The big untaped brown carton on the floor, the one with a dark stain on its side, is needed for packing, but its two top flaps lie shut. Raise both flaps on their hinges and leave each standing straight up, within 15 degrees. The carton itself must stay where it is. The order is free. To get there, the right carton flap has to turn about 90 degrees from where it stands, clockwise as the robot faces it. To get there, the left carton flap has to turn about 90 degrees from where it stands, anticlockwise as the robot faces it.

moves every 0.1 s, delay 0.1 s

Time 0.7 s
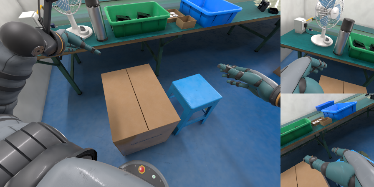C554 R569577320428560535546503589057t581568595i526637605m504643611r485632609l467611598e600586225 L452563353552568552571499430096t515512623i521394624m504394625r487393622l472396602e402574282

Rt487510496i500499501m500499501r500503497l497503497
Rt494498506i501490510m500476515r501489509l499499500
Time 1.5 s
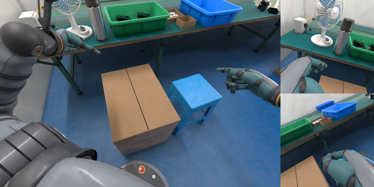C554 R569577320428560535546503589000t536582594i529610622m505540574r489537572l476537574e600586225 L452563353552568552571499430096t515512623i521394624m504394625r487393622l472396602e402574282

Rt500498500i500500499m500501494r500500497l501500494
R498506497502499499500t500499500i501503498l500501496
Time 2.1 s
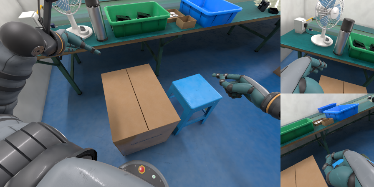C554 R566587317431562537543494590000t533578594i529606624m505540564r490538559l478537555e596592215 L452563353552568552571499430096t515512623i521394624m504394625r487393622l472396602e402574282

R481546485508497494500
R480546485508499494500
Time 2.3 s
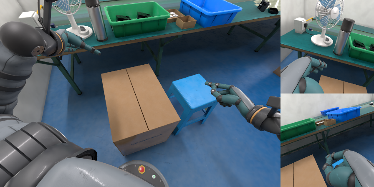C554 R562598314433563540541486590000t533578594i528606624m505540564r490538559l478537555e593596208 L452563353552568552571499430096t515512623i521394624m504394625r487393622l472396602e402574282

R479546485507500495500e475519473
R479546485506500496500e473517476
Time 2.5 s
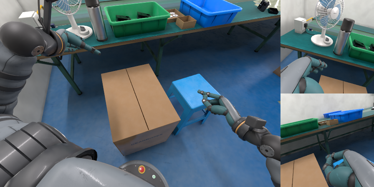C554 R559605312435563543540480590000t533578594i528606624m505540564r490538559l478537555e590598205 L452563353552568552571499430096t515512623i521394624m504394625r487393622l472396602e402574282

R479545486506501497500
R478545486506502497500
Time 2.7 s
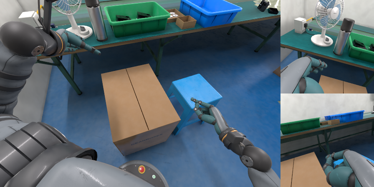C554 R554616308437563546539475589000t533578594i528606624m505540564r490538559l478537555e584602199 L452563353552568552572499430096t515512623i521394624m504394625r487393622l472396602e402574282

R476544485506502497500
R476544485505503497500
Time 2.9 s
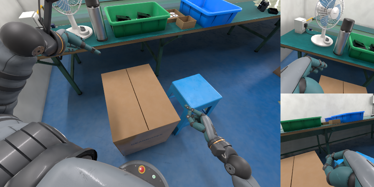C554 R549626306439562549539469587000t533578594i528606624m505540564r490538559l478537555e578604195 L452563353552568552572499430096t515512623i521394624m504394625r487393622l472396602e402574282

R476544486504503498500
R476543486504503498500
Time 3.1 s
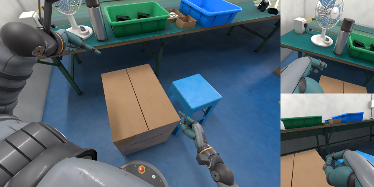C554 R544636303442562553541465584000t533578594i528606624m505540564r490538559l478537555e573606192 L452563353552568552572499430096t515512623i521394624m504394625r487393622l472396602e402574282

R476543486504504498500
R475544485504504498500
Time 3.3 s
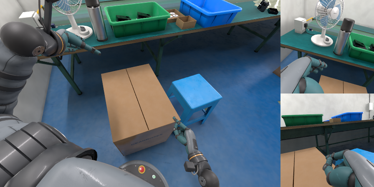C554 R539646300444561557542462582000t533578594i528606624m505540564r490538559l478537555e568608191 L452563353552568552572499430096t515512623i521394624m504394625r487393622l472396602e402574282

R475543486504504498500
R476541487504504499500
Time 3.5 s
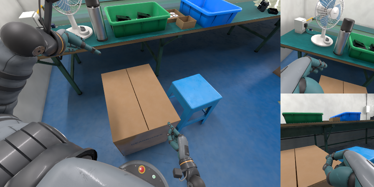C554 R533656297447560560544459580000t533578594i528606624m505540564r490538559l478537555e564610191 L452563353552568552572499430096t515512623i521394624m504394625r487393622l472396602e402574282

R478538488503504499500
R481533489502503499500
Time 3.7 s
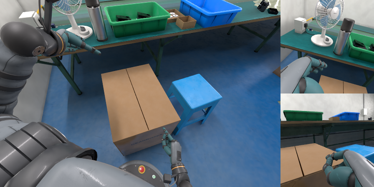C554 R528665294449558564546456577000t533578594i528606624m505540564r490538559l478537555e559613194 L452563353552568552572499430096t515512623i521394624m504394625r487393622l472396602e402574282

R485526491502503499500
R491516494
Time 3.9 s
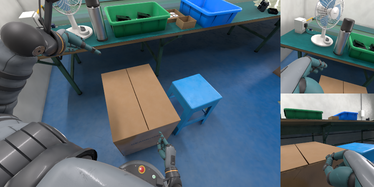C554 R523672292451557566547454575000t533578594i528606624m505540564r490538559l478537555e554615197 L452563353552568552572499430096t515512623i521394624m504394625r487393622l472396602e402574282

hold
R500502499
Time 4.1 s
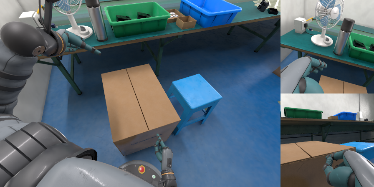C554 R521676290453557568549453573000t533578594i528606624m505540564r490538559l478537555e551616199 L452563353552568552572499430096t515512623i521394624m504394625r487393622l472396602e402574282

hold
hold
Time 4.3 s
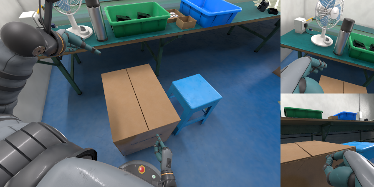C554 R521677290453557567549453574000t533578594i528606624m505540564r490538559l478537555e551616199 L452563353552568552572499430096t515512623i521394624m504394625r487393622l472396602e402574282

R499502504
R497508512
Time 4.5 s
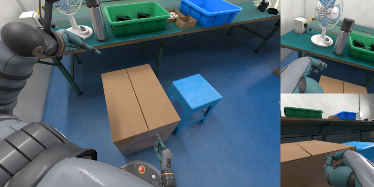C554 R521677291453557567548453574000t533578594i528606624m505540564r490538559l478537555e551616200 L452563353552568552572499430096t515512623i521394624m504394625r487393622l472396602e402574282

R496509515499500499500e497505521
R496505515e499503517
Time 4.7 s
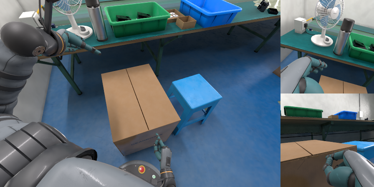C554 R520679293453557567548453574000t533578594i528606624m505540564r490538559l478537555e550617203 L452563353552568552572499430096t515512623i521394624m504394625r487393622l472396602e402574283

R497500510500500500500
R498496505
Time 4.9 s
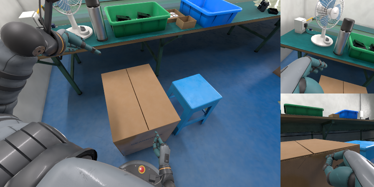C554 R519680296453558567548453574000t533578594i528606624m505540564r490538559l478537555e550617207 L452563353552568552572499430096t515512623i521394624m504394625r487393622l472396602e402574282

R499495502i501503498
R499493502i502504497
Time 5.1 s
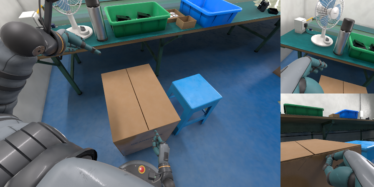C554 R519679297453558567548453574000t533578594i527605624m505540564r490538559l478537555e549617207 L452563353552568552572499430096t515512623i521394624m504394625r487393622l472396602e402573282

R500493501i502505497
R500493501i502506496
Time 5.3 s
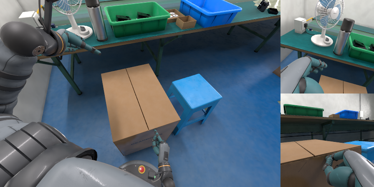C554 R519678298453558567548453574000t533578594i527604625m505540564r490538559l478537555e550617206 L452563353552568552572499430096t515512623i521394624m504394625r487393622l472396602e402573282

R500491503i502507495
R499488505i502507495
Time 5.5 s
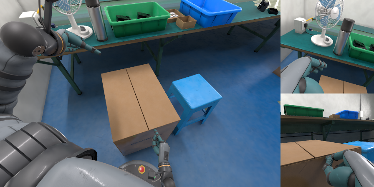C554 R519677298453558567548453574000t533578594i528605625m505540564r490538559l478537555e550617205 L452563353552568552572499430096t515512623i521394624m504394625r487393622l472396602e402574282

R499485507i503507494
R499483509i502507494
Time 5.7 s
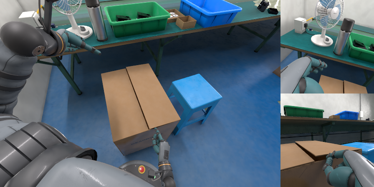C554 R518674299453558567548453574000t533578594i528608622m505540564r490538559l478537555e550617204 L452563353552568552572499430096t515512623i521394624m504394625r487393622l472396602e402574282

R502479510i502504496
R505474510499500499500i501504497
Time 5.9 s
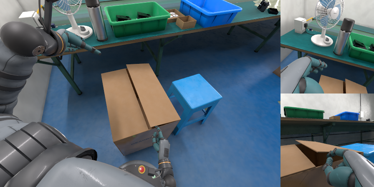C554 R518671301453558567548453574000t533578594i529611619m505540564r490538559l478537555e550617203 L452563353552568552572499430096t515512623i521394624m504394625r487393622l472396602e402574282

R509469510
R515464510499499499500
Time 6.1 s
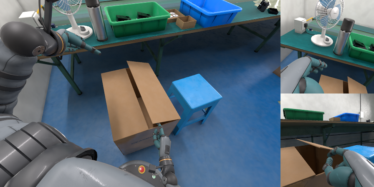C554 R519665304454558567548454574000t533578594i529613617m505540564r490538559l478537555e549616201 L452563353552568552572499430096t515512623i521394624m504394625r487393622l472396602e402574282

R522462509498500499500i501501500
R529462509498500498500i501500501
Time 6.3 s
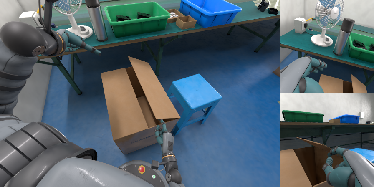C554 R522657306454559566548454575000t533578594i529614617m505540564r490538559l478537555e548616197 L452563353552568552572499430096t515512623i521394624m504394625r487393622l472396602e402574282

R534466510498500498500i501500502
R538471512498500499500i500499502
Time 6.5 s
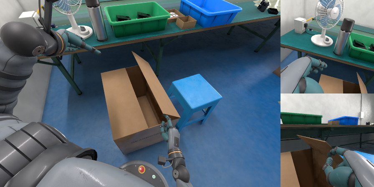C554 R531647309455562564547455576000t533578594i530613618m505540564r490538559l478537555e547615195 L452563353552568552572499430096t515512623i521394624m504394625r487393622l472396602e402574282

R542476513499500499500e528500510
R544482513498500498500e539498513
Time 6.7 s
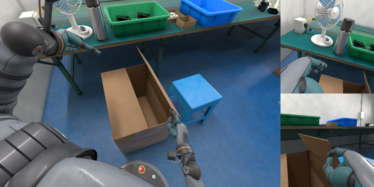C554 R537642311455563564547456577000t533578594i530613619m505540564r490538559l478537555e548615196 L452563353552568552572499430096t515512623i521394624m504394625r487393622l472396602e402574282

R540488512i500500501e534496513
R531494509i500499501e526495510
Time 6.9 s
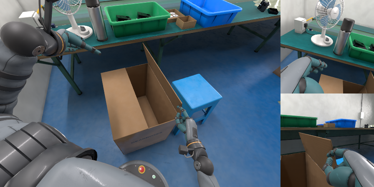C554 R549638314456565562546456577000t533578594i530612619m505540564r490538559l478537555e561614200 L452563353552568552571499430096t515512623i521394624m504394625r487393622l472396602e402573282

R515501500499500499500i499499501e515496502
R497508489499499499500i499498501
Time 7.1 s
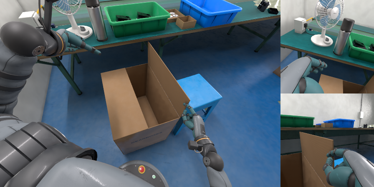C554 R555637316456565562546456578000t533578594i530612620m505540564r490538559l478537555e565613201 L452563353552568552572499430096t515512623i521394624m504394625r487393622l472396602e402574282

R483515480499498499500i499498501
R475521476500498499500
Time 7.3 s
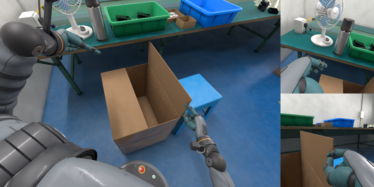C554 R554639314456566561545457578000t533578594i529611621m505540564r490538559l478537555e565613199 L452563353552568552571499430096t515512623i521394624m504394625r487393622l472396602e402574282

R470524475
R468526476501498500500
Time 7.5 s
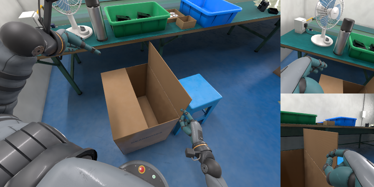C554 R548643309456566560543457579000t533578594i529610621m505540564r490538559l478537555e562612195 L452563353552568552572499430096t515512623i521394624m504394625r487393622l472396602e402574282

R467527478502498500500
R468527479502499501500
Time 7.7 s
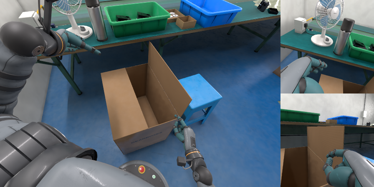C554 R541649304455566560542456579000t533578594i529610621m505540564r490538559l478537555e559612192 L452563353552568552572499430096t515512623i521394624m504394625r487393622l472396602e402574282

R467527480502499501500
R467527481503499501500
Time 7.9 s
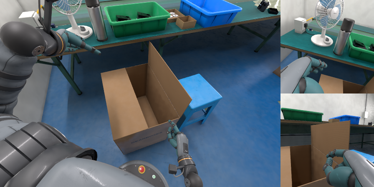C554 R532656298454564561542455579000t533578594i529610621m505540564r490538559l478537555e555612190 L452563353552568552572499430096t515512623i521394624m504394625r487393622l472396602e402574282

R466527481504499502500
R466527482504500502500
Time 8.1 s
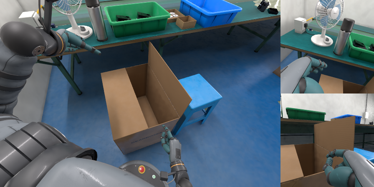C554 R526661295454563562542454578000t533578594i529610621m505540564r490538559l478537555e554612190 L452563353552568552572499430096t515512623i521394624m504394625r487393622l472396602e402574282

R468526484503500501500
R470524485503500501500
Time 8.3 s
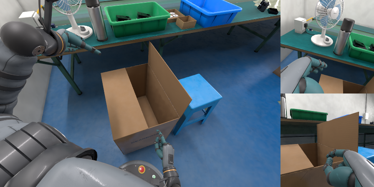C554 R518667291453560564542452577000t533578594i529610621m505540564r490538559l478537555e551613192 L452563353552568552572499430096t515512623i521394624m504394625r487393622l472396602e402574282

R474520487502499501500e489505515
R479516489502499501500e493505516
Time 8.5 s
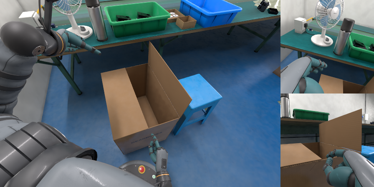C554 R512673288452558566543450575000t533578594i529610621m505540564r490538559l478537555e547615195 L452563353552568552572499430096t515512623i521394624m504394625r487393622l472396602e402573283

R488511494e495504511
R495504497e498502504
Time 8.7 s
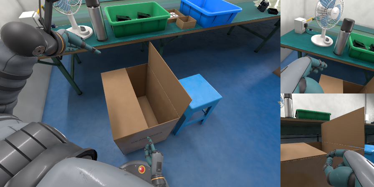C554 R506677285451557566543449575000t533578594i529610621m505540564r490538559l478537555e545616199 L452563353552568552572499430096t515512623i521394624m504394625r487393622l472396602e402574283

R499500499
hold
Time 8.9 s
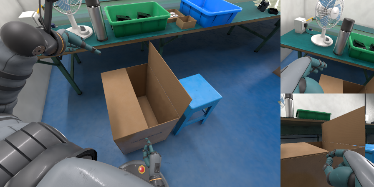C554 R505677285452557567543449575000t533578594i529610621m505540564r490538559l478537555e545616199 L452563353552568552572499430096t515512623i521394624m504394625r487393622l472396602e402573283

hold
R500503504
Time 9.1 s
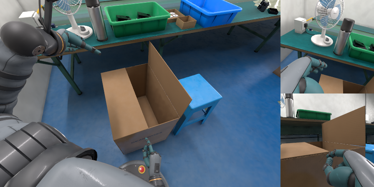C554 R505677285451557566543449575000t533578594i529610621m505540564r490538559l478537555e545616199 L452563353552568552572499430096t515512623i521394624m504394625r487393622l472396602e402573283

R500507511
R498507515
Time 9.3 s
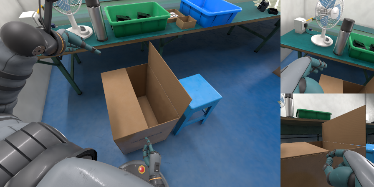C554 R505678286451557566543449575000t533578594i529610621m505540564r490538559l478537555e544616200 L452563353552568552572499430096t515512623i521394624m504394625r487393622l472396602e402573283

R497504515e498503520
R496502514500499501500
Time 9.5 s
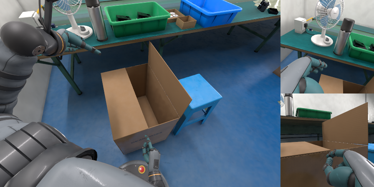C554 R505680290451557566543449575000t533578594i529610621m505540564r490538559l478537555e543617205 L452563353552568552572499430096t515512623i521394624m504394625r487393622l472396602e402573282

R496502513
R497500509
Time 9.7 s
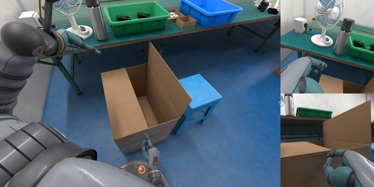C554 R504680293450556566543449575000t533578594i529610621m505540564r490538559l478537555e543618209 L452563353552568552572499430096t515512623i521394624m504394625r487393622l472396602e402574282

R498496504
R500494502
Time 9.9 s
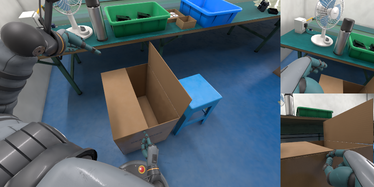C554 R503680295450556566543450575000t533578594i528609621m505540564r490538559l478537555e542618211 L452563353552568552572499430096t515512623i521394624m504394625r487393622l472396602e402574282

R500494501
R500494501i501502499
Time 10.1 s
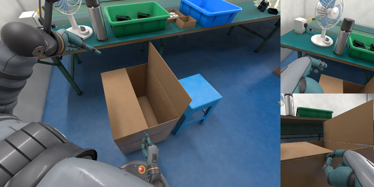C554 R503679295450557566543450575000t533578594i528607622m505540564r490538559l478537555e543618210 L452563353552568552572499430096t515512623i521394624m504394625r487393622l472396602e402574282

R499493502i501503499
R499491503i502504499
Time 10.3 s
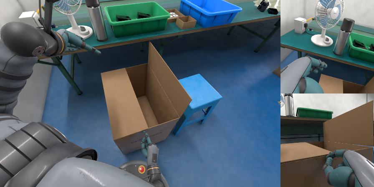C554 R503678295450557566543450575000t533578594i528607622m505540564r490538559l478537555e543618209 L452563353552568552572499430096t515512623i521394624m504394625r487393622l472396602e402574282

R498489504
R497486506i502504499
